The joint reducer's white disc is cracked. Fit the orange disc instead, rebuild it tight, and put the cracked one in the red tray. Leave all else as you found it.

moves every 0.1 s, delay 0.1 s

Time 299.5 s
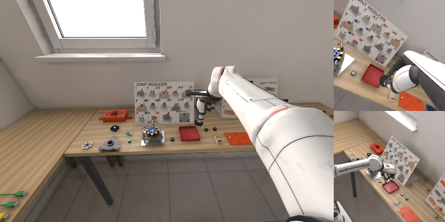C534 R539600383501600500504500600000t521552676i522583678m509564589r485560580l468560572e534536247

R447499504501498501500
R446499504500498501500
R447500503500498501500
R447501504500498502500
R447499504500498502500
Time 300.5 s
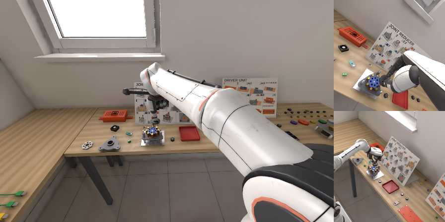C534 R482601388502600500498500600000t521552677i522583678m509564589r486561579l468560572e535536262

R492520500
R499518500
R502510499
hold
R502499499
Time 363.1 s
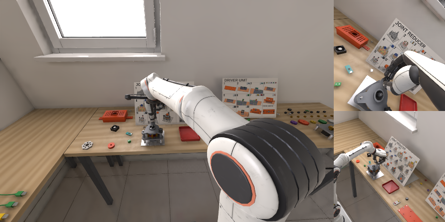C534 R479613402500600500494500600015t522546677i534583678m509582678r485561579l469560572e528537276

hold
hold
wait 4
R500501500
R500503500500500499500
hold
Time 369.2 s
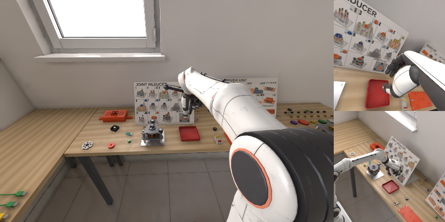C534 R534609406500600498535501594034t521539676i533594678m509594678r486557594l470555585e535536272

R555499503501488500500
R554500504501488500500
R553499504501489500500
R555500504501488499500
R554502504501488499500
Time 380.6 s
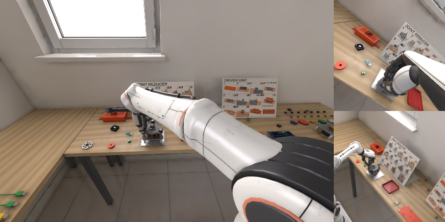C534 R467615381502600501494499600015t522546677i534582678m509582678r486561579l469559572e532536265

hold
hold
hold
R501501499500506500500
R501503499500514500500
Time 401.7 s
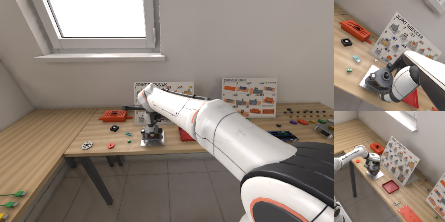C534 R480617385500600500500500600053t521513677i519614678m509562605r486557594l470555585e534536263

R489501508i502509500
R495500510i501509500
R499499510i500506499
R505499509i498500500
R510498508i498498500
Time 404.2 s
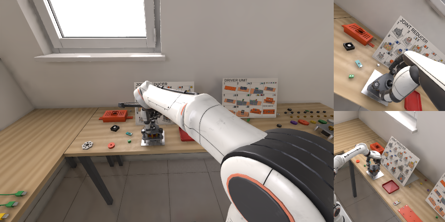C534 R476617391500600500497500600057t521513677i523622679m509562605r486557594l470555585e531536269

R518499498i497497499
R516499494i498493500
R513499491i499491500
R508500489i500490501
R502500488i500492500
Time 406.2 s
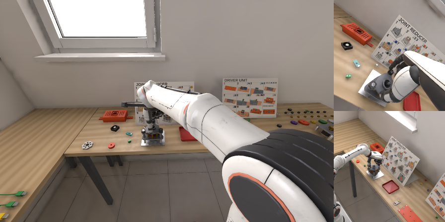C534 R479617392500600500496500600060t521513677i523627678m509562605r486557594l470555585e532536269

R512499491i498490500
R509500490i499489500
R504500493i500491500
Ri501494500
Ri501501500
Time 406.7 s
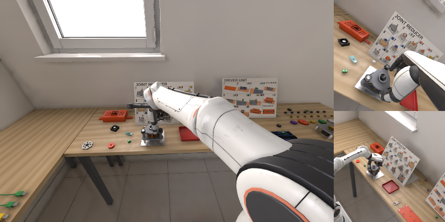C534 R484617389500600500497500600055t521513677i520617678m509562605r486557594l470555585e534536264

Ri502502500
Ri502503500
Ri502503500
Ri501503500
R500499499i501503500
hold
Ri501503501
R500499500
R500499499i501503500
R498499496
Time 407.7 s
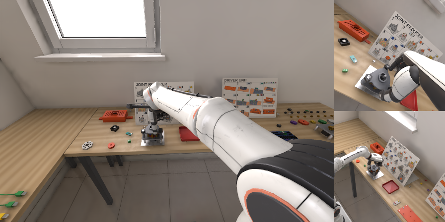C534 R484617389500600500498500600056t521513677i521619679m509562605r486557594l470555585e534536264

R495499492
R490499491
R486499493
R483499496i504498501
R480499500
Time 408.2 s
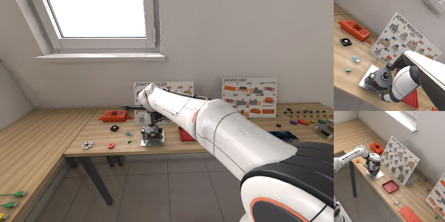C534 R481617385501600500500500600057t521513677i518621677m509562605r486557594l470555585e534536263

R477500504i506500501
R479501507i506508501
R492501510i503510500
R500499510i500504500
R506499509i497500500
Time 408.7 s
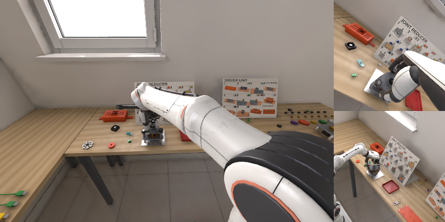C534 R474617388501600500498500600057t521513677i525622679m509562605r486557594l470555585e531536268

R509498508i497498500
R513499506
R517499503i497499499
R519499498
R517499494i496493499
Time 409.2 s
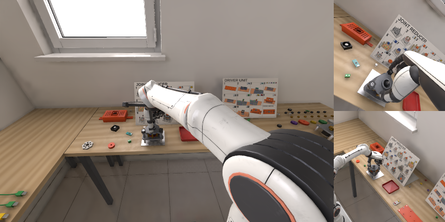C534 R479617392500600500496500600060t521513677i523627678m509562605r486557594l470555585e531536269

R513499491i498489500
R508499490i499489500
R504499493i501492500
R501499497
Ri501502501
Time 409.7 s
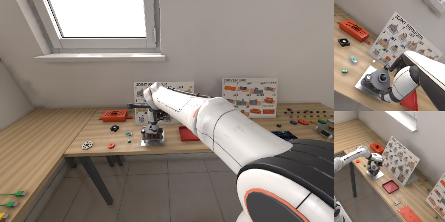C534 R484617389500600500497500600054t521513677i520616677m509562605r486557594l470555585e534536264

Ri501504501
Ri501505501
Ri501504500
R500500499i501504500
R498499495
R496499492i501504500
R491499492
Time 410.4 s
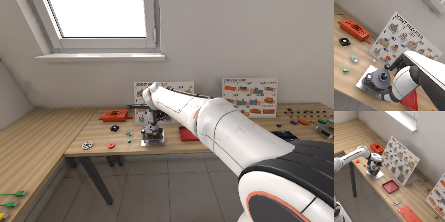C534 R483617387500600500498500600057t521513677i520620678m509562605r486557594l470555585e534536264

R487499493i502502500
R483499496i504500500
R480499499i506499500
R477499503
R476499506i507499501
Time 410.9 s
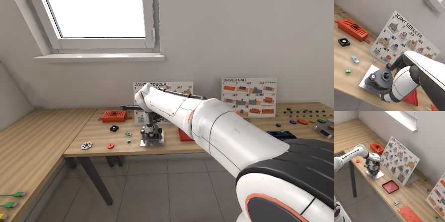C534 R480617386501600500504500600057t521513677i517621677m509562605r486557594l470555585e532536264

R476499509i508500501
R478500511i508502501
R481500512i509506501
R484500511i509510501
R484500509i509515501
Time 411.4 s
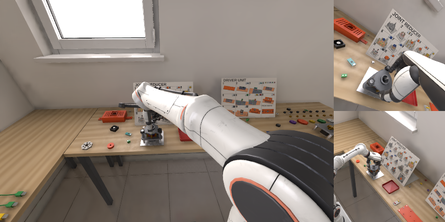C534 R479617390502600500508500600050t521513677i519608678m509562605r486557594l470555585e530536269

Ri510519501
Ri511522501
Ri512525501
Ri513527500
Ri514529500
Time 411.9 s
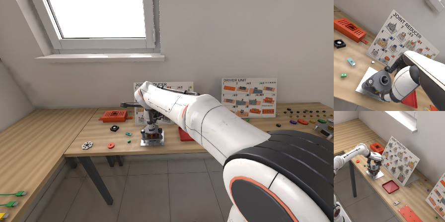C534 R480617391502600500506500600050t521513677i519607678m509562605r486557594l470555585e530536269

R479500509i515531499
R478498514i516533499
R477494515i517536498
R477489512i518540498
R492494503i499500500
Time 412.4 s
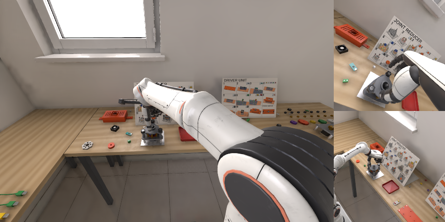C534 R476614394501600501502499600066t521513677i534639677m509562605r486557594l470555585e530536270

R502486499i489482502
R507487494i489479502
R512490487i493487501
R520494479
R527497471i498498500
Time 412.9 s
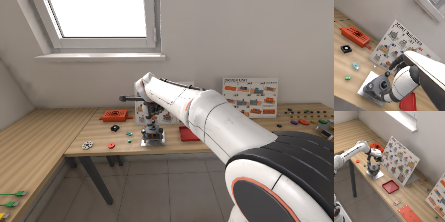C534 R479610390500600500498500600057t521513677i523622678m509562605r486557594l470555585e532536268

R530498467
R531499466
R530499468
R526499472
R519503480
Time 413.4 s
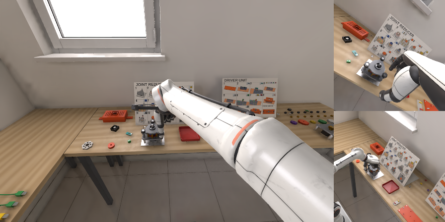C534 R494609373499600501497499600056t521513677i522620678m509562605r486557594l470555585e541537247

R512508488
R506507494
hold
hold
hold
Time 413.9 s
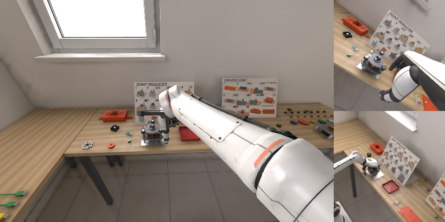C534 R499612368500600500497500600056t521513677i522620678m509562605r486557594l470555585e544538240

hold
hold
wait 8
R501507500
R501513500
R501514500
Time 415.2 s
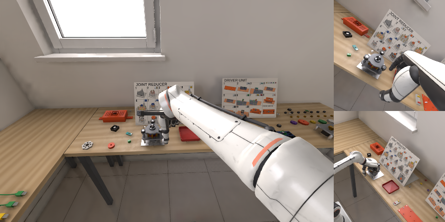C534 R499613368500600500497500600056t521513677i522620678m509562605r486557594l470555585e544538241

R500510500
R498506499
R495502499
R494500496
R493500492
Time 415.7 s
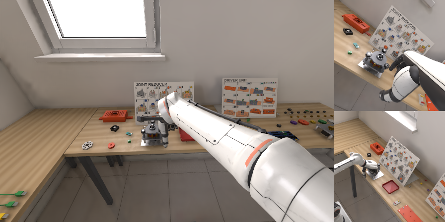C534 R497618368500600500497500600056t521513677i522620678m509562605r486557594l470555585e543538242

R489500491i500499500
R486500493
R484499496
R480499499i505496501
R477499503i506495501
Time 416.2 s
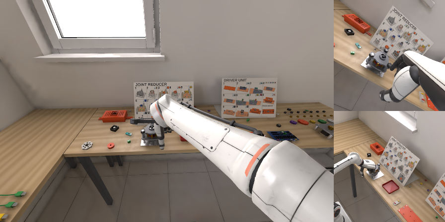C534 R493618365501600500501500600058t521513677i517623677m509562605r486557594l470555585e545538242

R476499506i507495501
R476499509i507495501
R478499510i508496501
R482500511i508500500
R486500511i508505500
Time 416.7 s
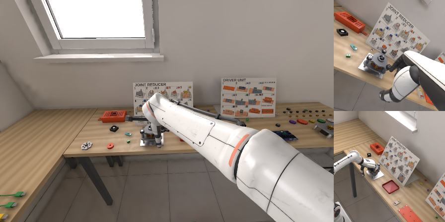C534 R491618368502600500509499600053t521513677i518613678m509562605r486557594l470555585e542537247

R491500510i509509501
R495500508i509514501
R499500505i509519501
R502500500i510521501
R503502496i508518500
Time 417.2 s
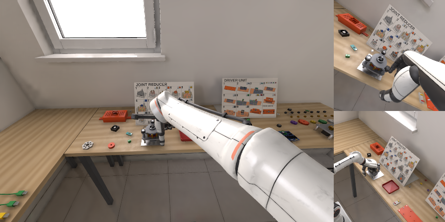C534 R495617371500600501503499600052t521513677i522611678m509562605r486557594l470555585e542537246

R504502491
R501500489i500498501
R497500488i499492501
R491501489i498487502
R486501491i499481502
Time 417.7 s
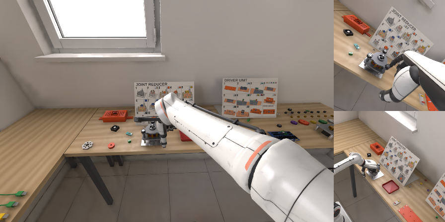C534 R496618367500600501499499600066t521513677i527638677m509562605r486557594l470555585e544538241

R483500493i501476503
R481500495i505470503
R480500498i508466503
R481500500i510461503
R484500502i511457502
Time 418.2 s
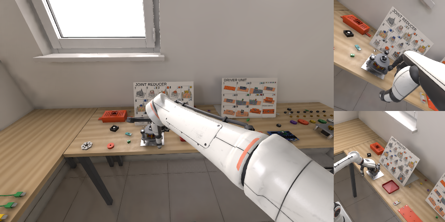C534 R490618367501600500502500600067t521513677i516642675m509562605r486557594l470555585e544537244

R493501503i506456500
R504500507i501492499
R510500508i496515501
R513499506i495521502
R516499504i497519501
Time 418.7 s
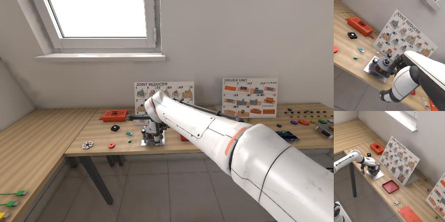C534 R488618370500600500498500600047t521513677i527602677m509562605r486557594l470555585e542537248

R520500501i496518500
R523500499i494517499
R521500494i491505499
R511500489i493495500
R502500489i494495500
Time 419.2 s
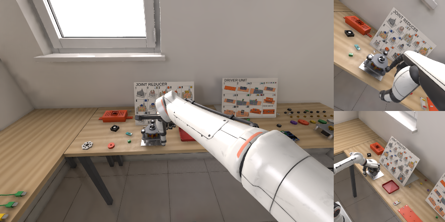C534 R496618370499600500496500600061t521513677i522629678m509562605r486557594l470555585e543537243

R497500489i498494500
R492499492i502494500
R488499494i504495500
R485500497i505497500
R480500500i505496501
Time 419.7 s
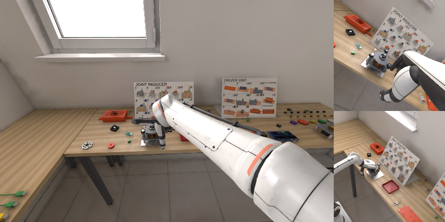C534 R494618365500600500499500600058t521513677i517622677m509562605r486557594l470555585e545538241

R477500503i506497501
R480501508i505506501
R492502510i502508501
R499500511i500504500
R505500510i499503500
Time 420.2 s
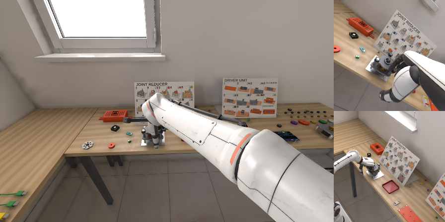C534 R487618367501600500498500600055t521513677i524618678m509562605r486557594l470555585e544537247

R510500508
R513500505i498502500
R517500503i497502499
R518500499i497498499
R517499495i496493500
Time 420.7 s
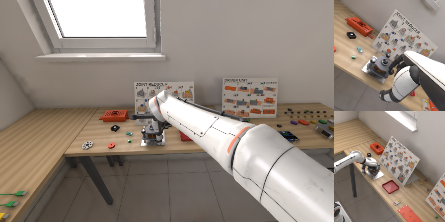C534 R491618371500600500496500600060t521513677i524627678m509562605r486557594l470555585e542537247

R513499491i497490500
R508500490i498489500
R503500493i500491500
hold
hold
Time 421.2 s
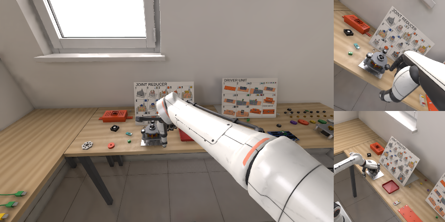C534 R496618368499600500497500600055t521513677i519618677m509562605r486557594l470555585e543538242

R501499500i501503501
R501499499i502504501
R498499496i502504500
R495500492
R491500492i502502500
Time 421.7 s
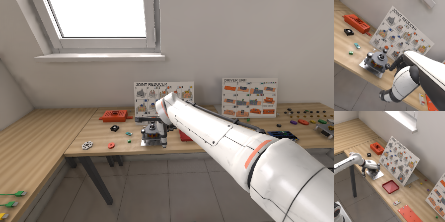C534 R496618367500600500498500600056t521513677i520619678m509562605r486557594l470555585e544538242

R488500494
R483499496
R480499500i506500501
R478500504
R484501508i504509500
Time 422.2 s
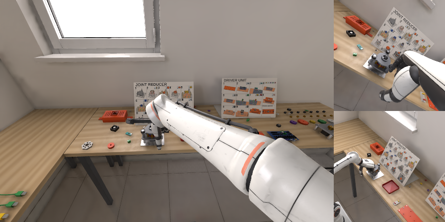C534 R490617365500600500500500600053t521513677i522613678m509562605r486557594l470555585e545538243

R493501510i502510500
R500499511i499504500
R504499511i499508500
R509500509i498502500
R513500506i498500500
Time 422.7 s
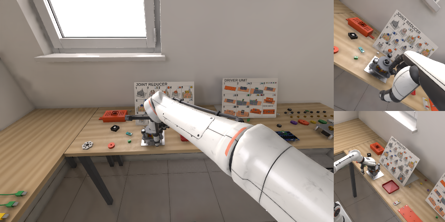C534 R488618370500600500497500600057t521513677i524622678m509562605r486557594l470555585e542537248

R517500503i497499499
R518500498i496496499
R517499494i497492500
R512499491i498490500
R508500490i500490500
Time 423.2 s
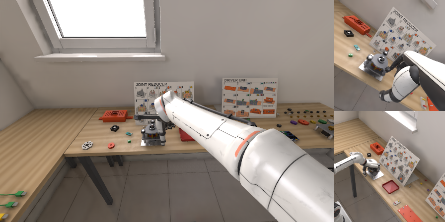C534 R495618370500600500497500600059t521513677i520625678m509562605r486557594l470555585e542537245

R504500493i501491500
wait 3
Ri501500501
Ri502501501
Ri502502501
hold
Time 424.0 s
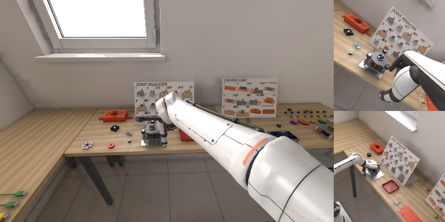C534 R497618368500600500498500600055t521513677i521618679m509562605r486557594l470555585e543538242

Ri501502500
hold
Ri501503500
R499500499i501503500
R497500496i501503499
R495500492i501503499
R490500491
R486499493
R483499497i504499501
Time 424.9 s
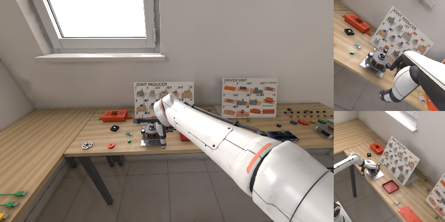C534 R495618366500600500499500600058t521513677i519622677m509562605r486557594l470555585e544538241

R480500501i506501501
R479500505
R486501508i503510501
R494500510i501508500
R500500510i499502500
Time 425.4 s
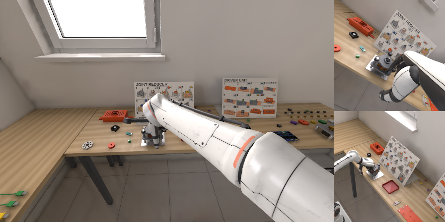C534 R487618366501600500498500600057t521513677i524620678m509562605r486557594l470555585e544537246

R505500509i498499500
R509500508i497498500
R513500506
R517500503i497499500
R518500498i496496500
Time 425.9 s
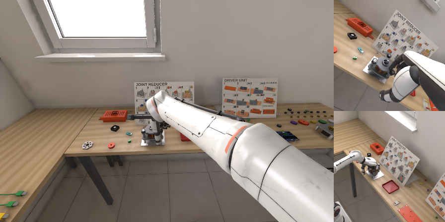C534 R489618371500600500496500600058t521513677i524623678m509562605r486557594l470555585e542536248

R517499494i497492500
R513499491i498490500
R508500489i500489500
R502500488i501491500
R496499489i502495500
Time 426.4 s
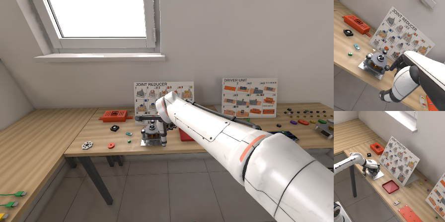C534 R496618369499600500497500600056t521513677i519620678m509562605r486557594l470555585e543538243

R491499492
R488500494i502500500
R485500497i502503500
R484500500i502506501
R485500504i502508501
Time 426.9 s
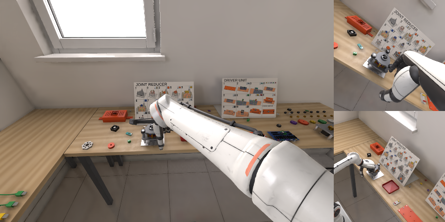C534 R492618365500600500498500600052t521513677i521612678m509562605r486557594l470555585e545538242

R488500508i502509501
R494500510i501508500
R500500510i500504500
R504500510i500508500
R508500510i499512500
